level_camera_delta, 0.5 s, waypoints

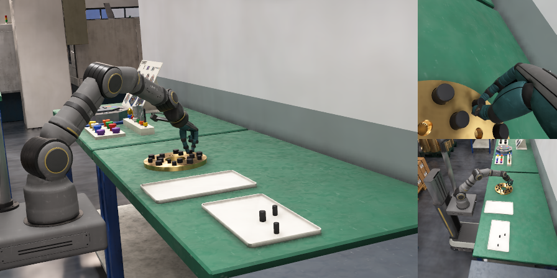R -86 412 1842, 1 100 2, 68 -2 73, 3, tips 14 28 105, 13 50 106, 5 37 53. Base. Camera 441, -1 20 98, 100 5 0

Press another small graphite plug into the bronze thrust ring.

R517474474500505500505t499495500i499505500m500500501
